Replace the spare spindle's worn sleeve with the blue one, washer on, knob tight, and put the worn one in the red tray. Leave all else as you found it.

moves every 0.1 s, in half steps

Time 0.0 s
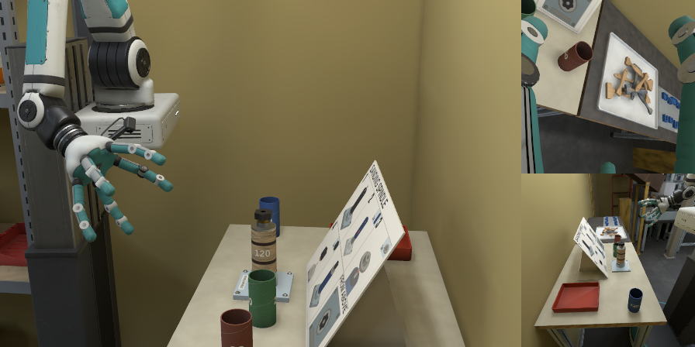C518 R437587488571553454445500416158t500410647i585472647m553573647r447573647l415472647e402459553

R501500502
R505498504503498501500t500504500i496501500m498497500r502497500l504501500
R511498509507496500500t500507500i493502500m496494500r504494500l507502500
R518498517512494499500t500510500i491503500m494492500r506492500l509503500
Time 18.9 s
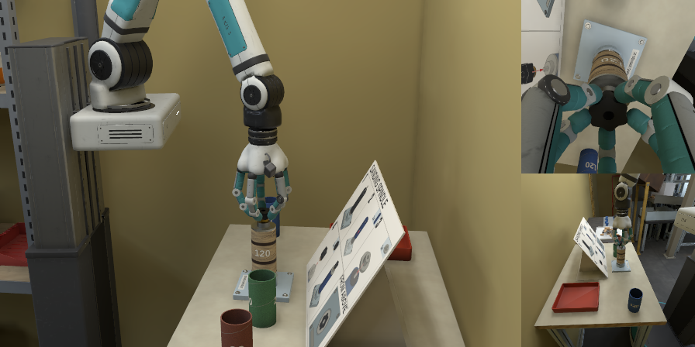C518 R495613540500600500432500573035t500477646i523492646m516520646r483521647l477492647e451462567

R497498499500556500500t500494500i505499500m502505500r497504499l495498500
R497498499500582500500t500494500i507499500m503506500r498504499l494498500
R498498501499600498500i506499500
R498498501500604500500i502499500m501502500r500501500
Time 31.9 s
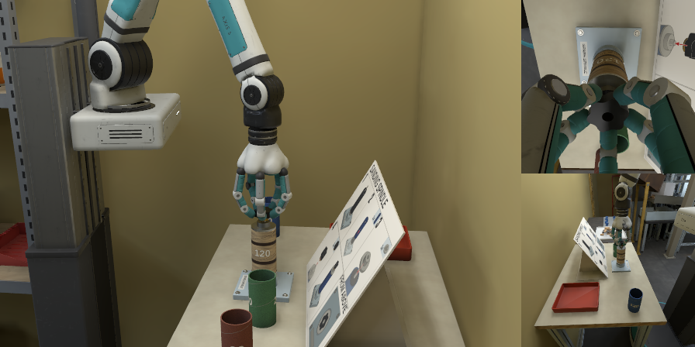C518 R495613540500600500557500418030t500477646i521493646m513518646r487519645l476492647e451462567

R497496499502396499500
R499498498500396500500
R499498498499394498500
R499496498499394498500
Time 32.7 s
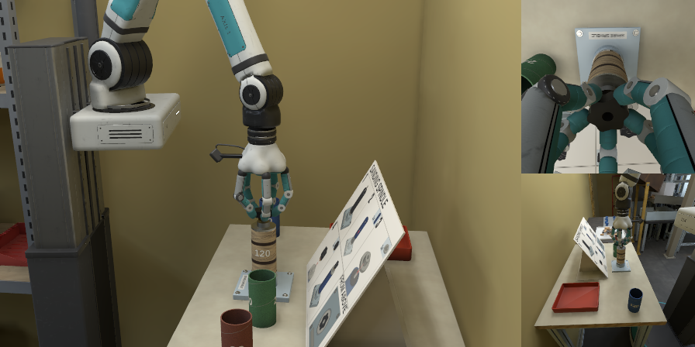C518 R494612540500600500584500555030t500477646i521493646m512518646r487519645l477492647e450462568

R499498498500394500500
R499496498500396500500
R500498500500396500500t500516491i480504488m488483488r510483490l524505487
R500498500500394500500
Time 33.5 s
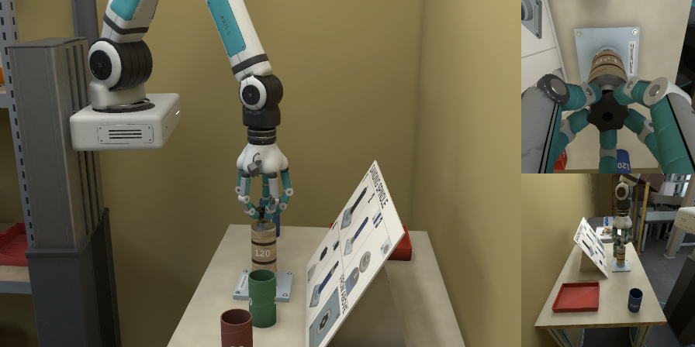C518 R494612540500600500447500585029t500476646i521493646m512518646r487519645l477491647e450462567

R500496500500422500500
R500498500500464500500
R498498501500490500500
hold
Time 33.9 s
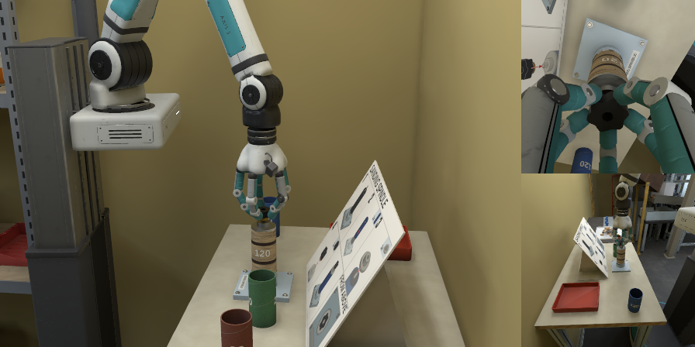C518 R494612540500600500427500568029t500477646i521493646m512518646r487519645l477491647e450462567

Rt500515492i481504489m489484489r508484491l523505488
R498498501500502500500t500508496i490502495m494492495r504492496l511503495
R498498501500504500500t500499500i499500500m499500500r501500500l501500500
R500498500500504500500i501500500m500501500r500501500l499500500
R500498500500506500500r499500500
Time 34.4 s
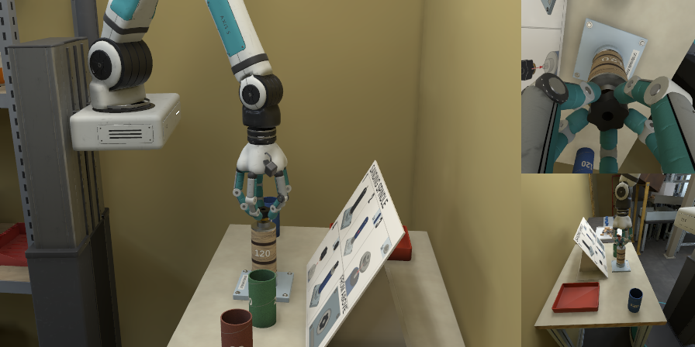C518 R494612540500600500428500569033t500475647i522493646m514519647r486520646l475491647e450462567

R498498501500518500500t500500499i500500499m500500499r499500499l500499499
R498498501500532500500t500499499i501500499m500501499r499500499l499499499
R498498501500556500500t500496500i503499500m502503500r497503500l496498500
R499498498500582500500i504499500m502503500r497503500l497499500
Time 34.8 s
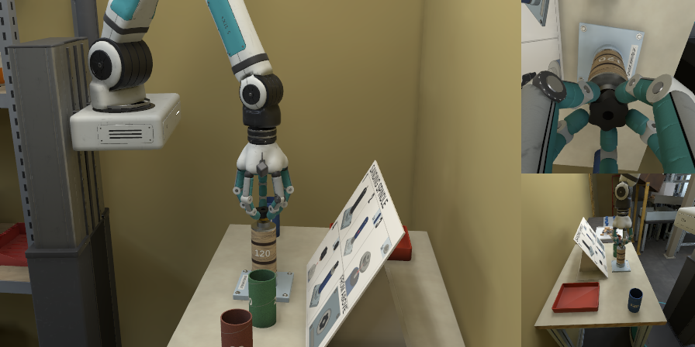C518 R494612540500600500447500585037t500473646i524492646m515521646r485522646l474490646e450462568

R499500498500600500500t500498500i502499500r497502500
R497500499500604500500r499500500
R498498501500604500500r501499500
R498498501500604500500i501500500m501501500r501500500
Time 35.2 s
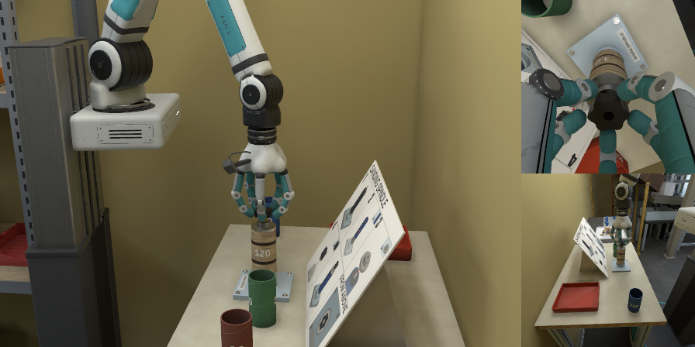C518 R494612540500600500519500598041t500471646i526491646m516523646r483523646l472490646e450462568

R498498501500606500500i502500500l500501500
R497500499500606500500t500499501i502500501m501501500r499501501
R497500499500604500500
R497498499500604500500
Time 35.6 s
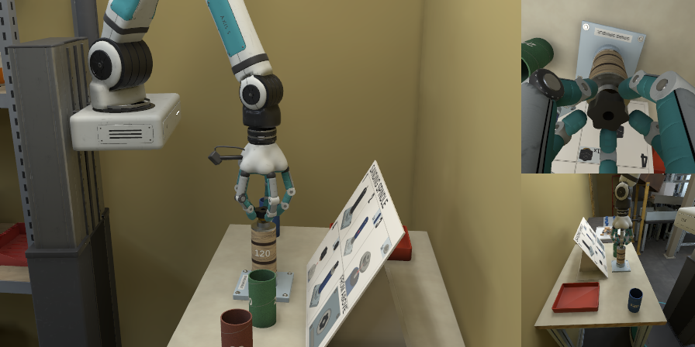C518 R494612540500600500582500557043t500470647i528491646m517524646r483524646l472490646e450462567

R498498501500606500500
R498498501500606500500
R497500499500604500500
R499498498500604500500
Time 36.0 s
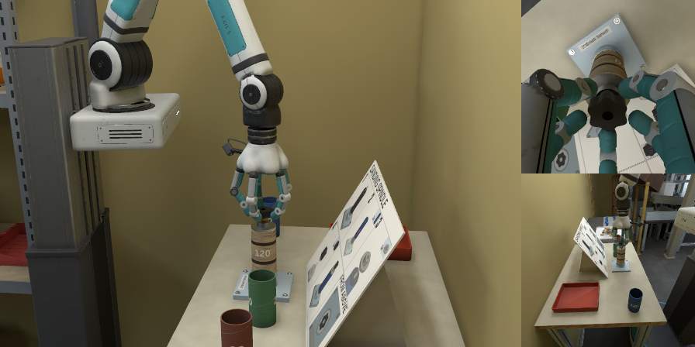C518 R494612540500600500599500483043t500470647i528491647m517524646r483524647l472490646e450462568

R499498498500604500500
R497498499500604500500
R497500499500606500500
R498500501500606500500
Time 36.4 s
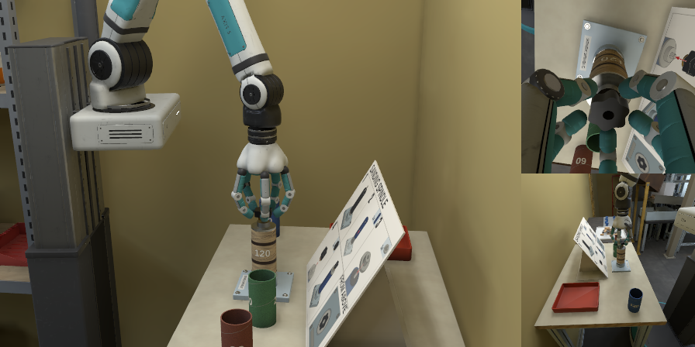C518 R494612540499600500558500419043t500470647i528491647m517524646r483524647l472490646e450462567

R498498501499604498500
R497498499499604498500
R497498499500604500500
R497500499500604500500
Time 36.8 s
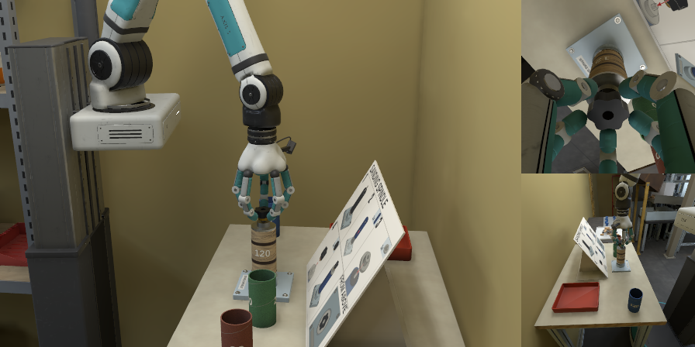C518 R494612540500600500485500401043t500470647i528491647m517524646r482524647l472490646e450462568

R500500500500606500500
R498498501500606500500
R497498499500604500500
R497498499499604498500
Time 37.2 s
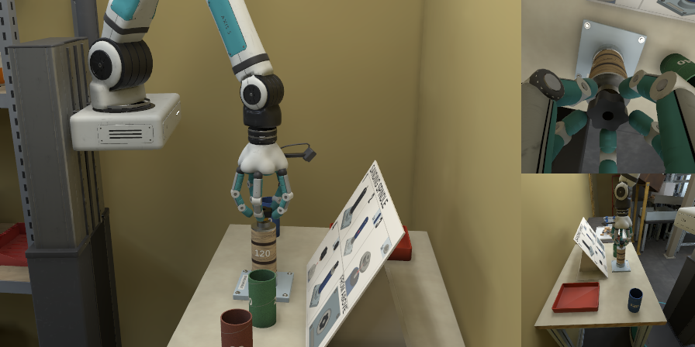C518 R494612540499600500420500440043t500470647i528491647m517524646r482524647l472490646e450462567

R500498500499604498500
R498498501500604500500
R497500499500606500500
R497500499500592500500
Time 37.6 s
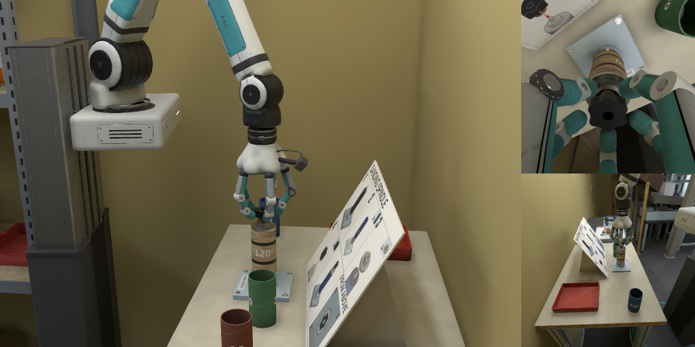C518 R494612540500600500401500513043t500470647i528491647m517524646r482524647l472490646e450462567

R498498501500552500500
R498498501500518500500
hold
hold
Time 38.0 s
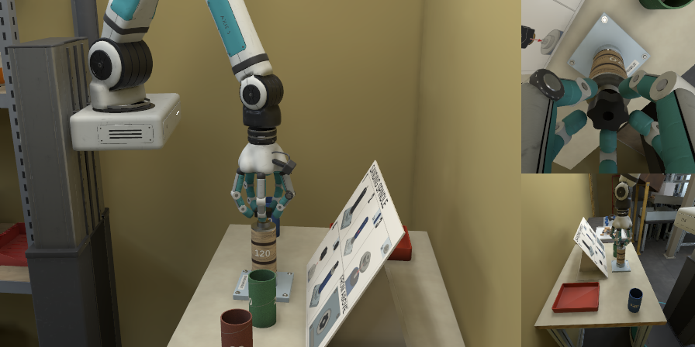C518 R494612540500600500407500537043t500470647i528491647m517524646r483524647l472490646e450462567

R497498499500498500500t500503500i497501500m499499500r501498500l502501500
R497498499500496500500t500506500i495501500m498497500r503496500l504502500
R497498499500494500500i495501500l504502500
R500498500500490500500t500505500i495501500m497497500r503496500l505502500
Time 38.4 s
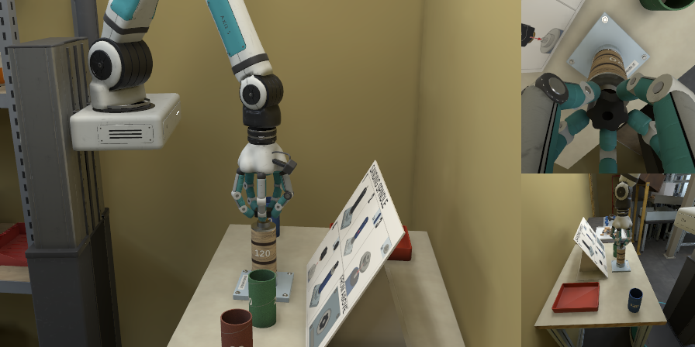C518 R494612540500600500406500534036t500475647i525492647m516522646r485521647l475492647e450462567

R500498500500478500500t500501500i499500500m497496500l504501500
R498500501500460500500t500504498i494502497m497496498r503496498l504501498
R497500499500432500500t500510495i486505493m493488494r509489493l511504494
R497498499500406500500i485505492m493488492l512505493
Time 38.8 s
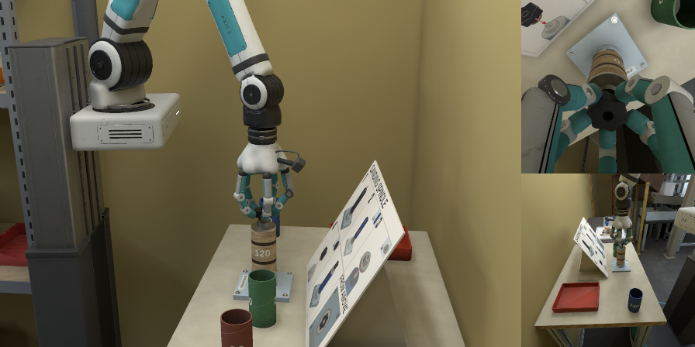C518 R494612540499600500400499504032t500477646i523493646m514521646r485519646l478492646e450462567

R497498499502394499500t500511494i484505492m492486492r510488492l513505493
R497496499502390499500t500513493i482506490m491484490r512487490l515506491
R497496499500390500500t500514492i480507488m490482489r513485489l517507490
R497496499500390500500t500515492i479507488r514485489l518508490
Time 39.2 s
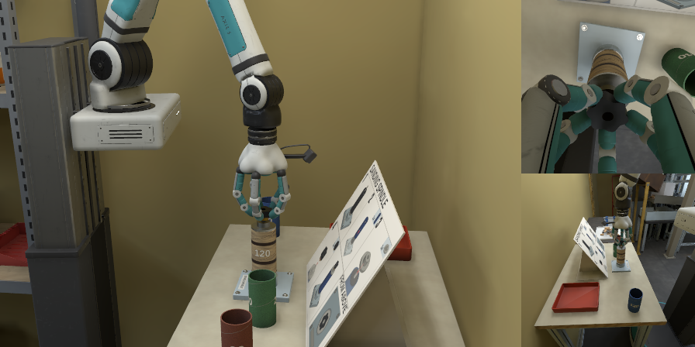C518 R494612540500600500427500432030t500478646i522492646m513520646r486518645l479493645e450462567

R497494499500392500500m490482489
R497494499502392499500m490481489l517507490
R499494498502390499500
R499494498500390500500
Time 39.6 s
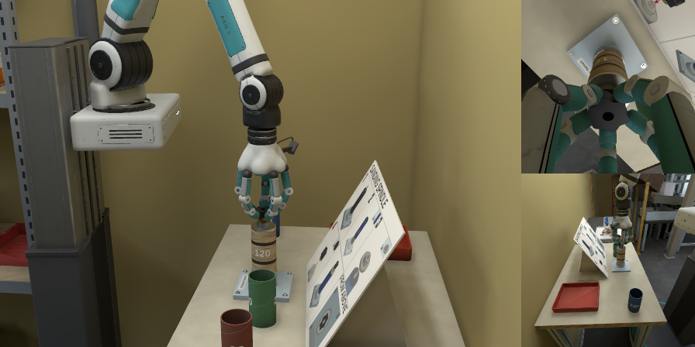C518 R494612540500600500499500400030t500478646i522492646m514520646r486518645l479493645e450462567

R499494498500390500500
R499494498500392500500i480509488
R499494498500392500500
R497494499500390500500
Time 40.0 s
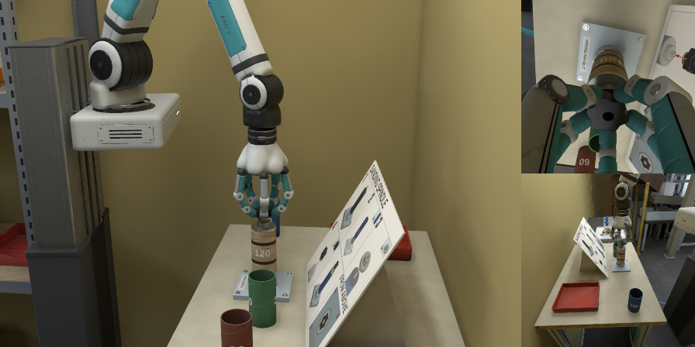C518 R494612540500600500571500430030t500478646i522492646m514520646r486518645l479493645e450462567

R499494498500390500500
R499494498500390500500
R499494498500392500500
R497492499500392500500
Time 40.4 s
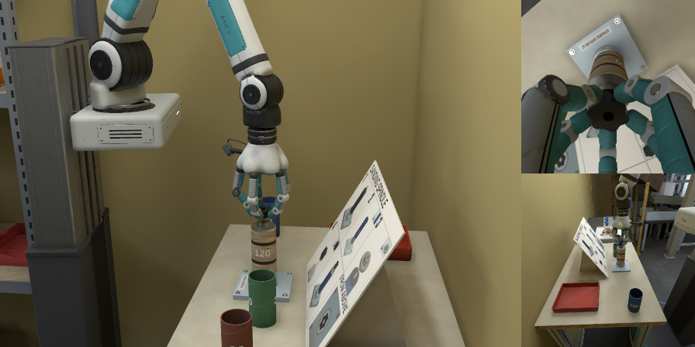C518 R494612540500600500600500503030t500478646i522492646m514520646r486518645l479493645e450462567

R497492499500390500500
R497492499500390500500m490480488
R497492499500390500500
R498492501500390500500
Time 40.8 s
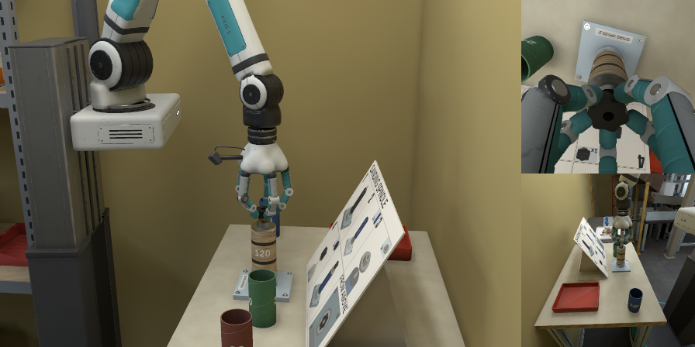C518 R494612540500600500567500574030t500478646i522492646m514520646r486518646l479493645e450462568

R498492501500392500500
R497496499500392500500
R497500499500390500500
R497498499500398500500t500514493i480510488l516506491
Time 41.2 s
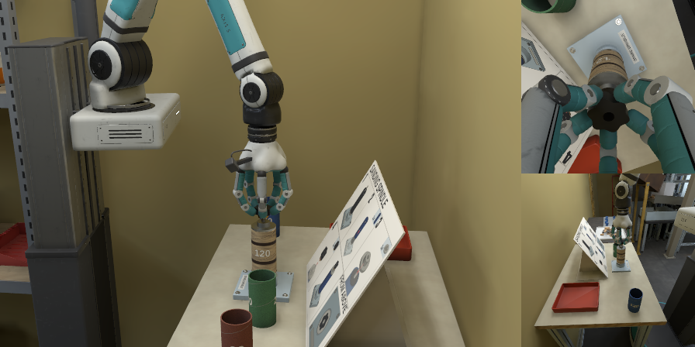C518 R494611540500600500493500600030t500478646i522492646m514520646r487518645l479494645e450462568

R498498501500436500500
hold
Rt500512494i483509490m492482490r511487491l513505493
R497498499500500500500t500509496i486509492m494485492r509490494l509504496
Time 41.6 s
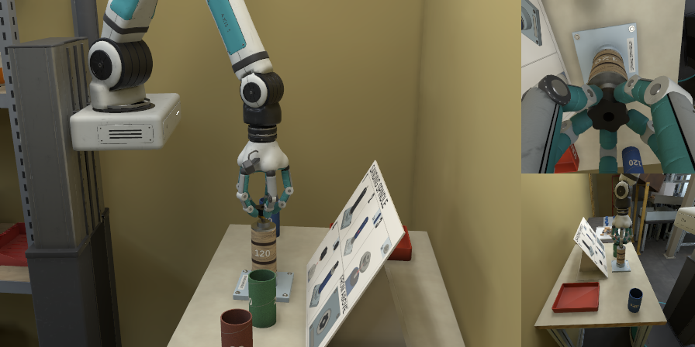C518 R495611540500600500465500594030t500478646i522492646m514520646r487519645l479494645e450462568

Rm494484492
R497496499r509489493
R497488499502504499500m493484491
R497478499502510499500
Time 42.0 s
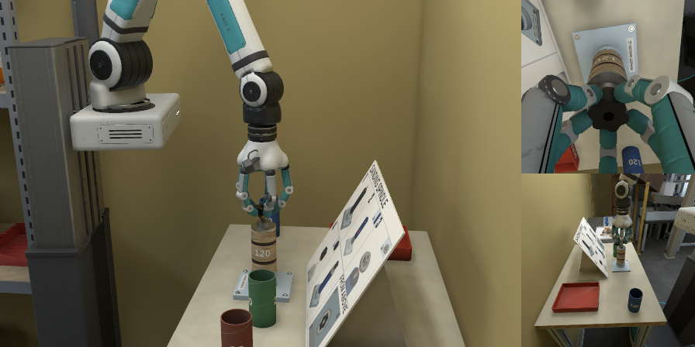C518 R494610540500600500466500594031t500478646i522492646m515520646r487519646l479494645e449461568

R492474496500522500500
R489476491500530500500
R484486484500536500500
R479496480500538500500
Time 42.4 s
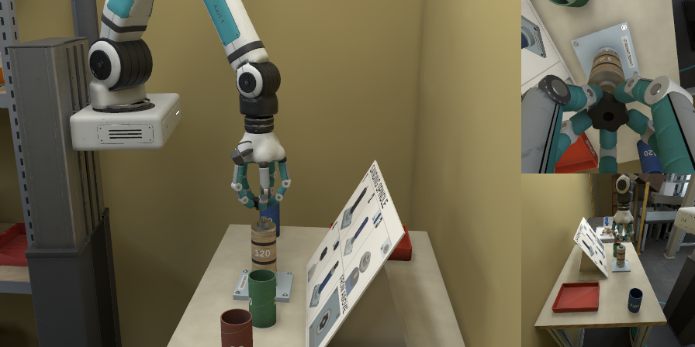C518 R493606538500600500486500599031t500478646i522492646m515520646r487519646l479494645e445459569

R476504475500538500500
R475510474500538500500
R473512475498538501500
R473510475498538501500
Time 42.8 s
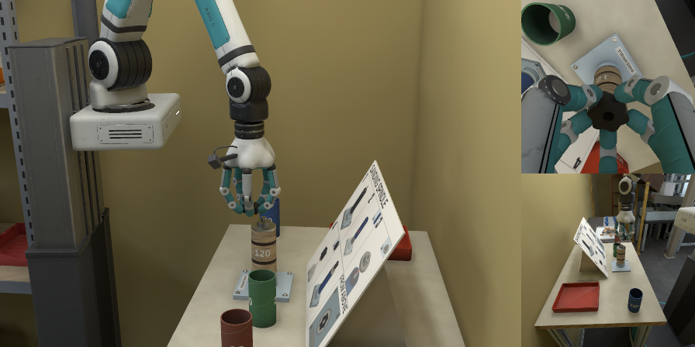C518 R488608533500600500514500599031t500478646i522492646m515520646r487519646l479494645e444460566

R475510474500538500500i486510491
R475512474500538500500
R475512474500538500500
R473512475500538500500
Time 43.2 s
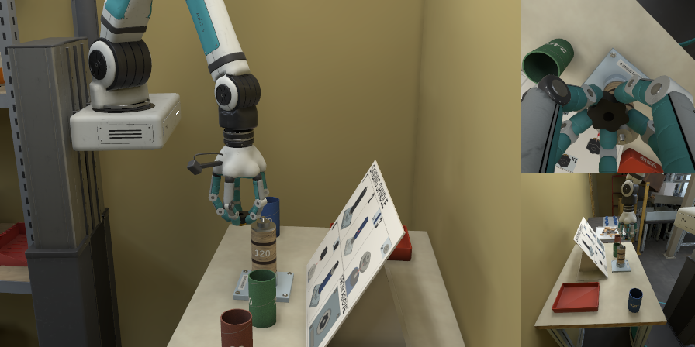C518 R483611527500600500541500591031t500478646i523493646m515520646r487519646l479494645e444461562

R474512476498538501500
R477514477498538501500
R477516477500538500500
R478518479500538500500
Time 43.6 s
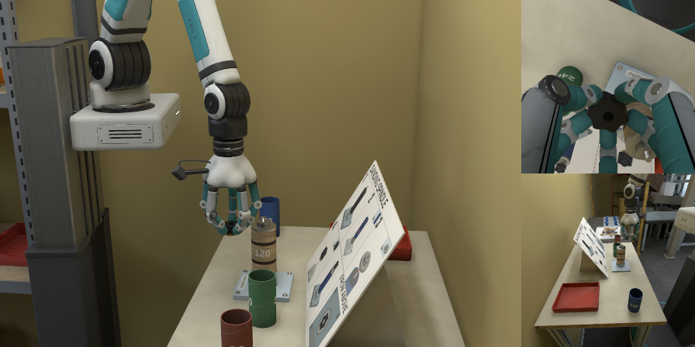C518 R478614522500600500565500576031t500478646i523493646m515520646r487519646l479494645e443463558

R479522480498538501500
R480522482498538501500
R483524485499536498500m492484491l509503496
R484526484499536498500
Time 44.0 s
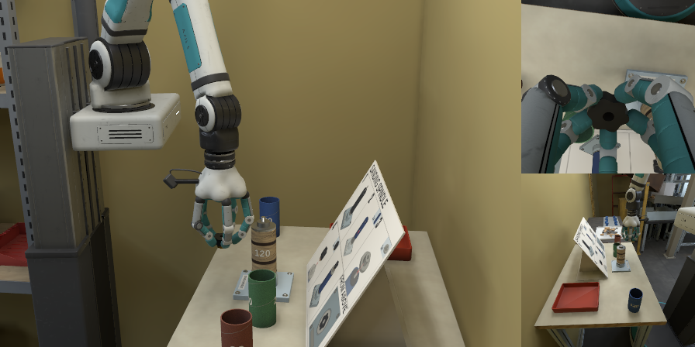C518 R474619518500600500584500555031t500478646i523493646m515520646r486519646l479493645e444465553

R485530486500538500500
R489532488500538500500
R489536491500538500500
R490540492498538501500
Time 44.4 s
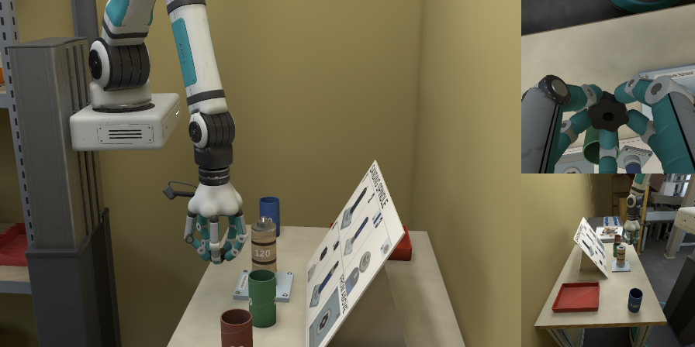C518 R471626515500600500596500529031t500478646i523493646m514520646r486518646l479493646e447470546

R492542496498538501500
R496544498499538498500
R497548499499538498500i486510492m492483491
R497550499500538500500
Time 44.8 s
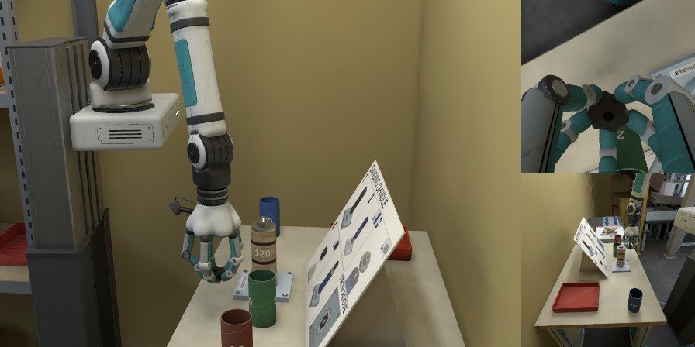C518 R470637514500600500600500500031t500478646i523493646m514520646r486518646l479493646e451477540

R498550501500538500500m492483490l508504496
R498550501500536500500t500511495i484511491m491481489r511488492l511504495
R498548501499526498500t500512494i482512489m490480488r513486490l513505493
R498546501499514498500t500511495i484511491m491481489r511488492l511504495
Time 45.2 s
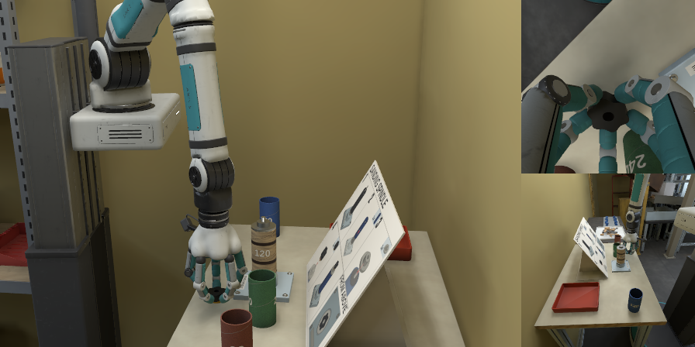C518 R470648514500600500597500476031t500478646i523493646m514520646r486518646l479493645e455486534

R498536501500506500500t500512494i482512489m490480487r512486490l513505493
R498526501t500509496i485510492m492483490r510490493l508503496
R499512503m493483491
hold
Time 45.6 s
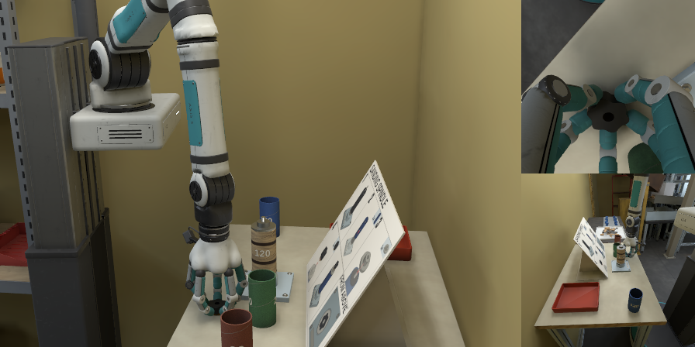C518 R470653514500600500596500473031t500478646i523493646m514520645r487518645l479493645e458491531

R498504501t500511495i483511490m491481489r511488492l510504495
Rt500512494i481512489m490480488r512486491l512505494
Rt500510495i485508492m492484491r510489493l510504495
R498502501t500503499i495503498m497494498r504496498l503501499
Rt500499500i501500500m501500500r500501500l499500500
hold
Rt500499500i501500500m501500500r500501500l499500500
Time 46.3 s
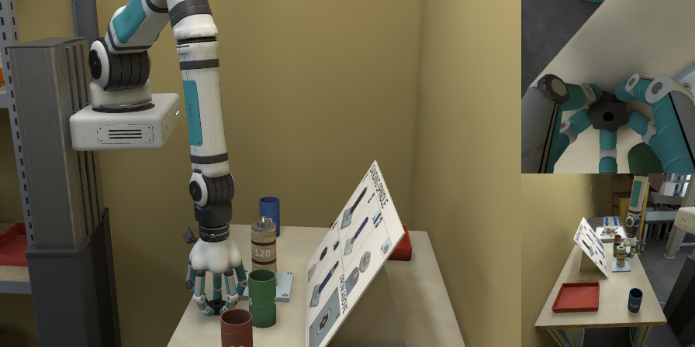C518 R470653514500600500596500473034t500476646i524492646m515521646r486520646l478493646e458491531

R498500501t500499500m501500500r499501500l499500500
Rt500497500i503500500m502502500r498502500l497499500
Rt500492500i507498500m504506500r496506500l493498500
R499492503t500490500i509498500m506509500r495507500l491497501
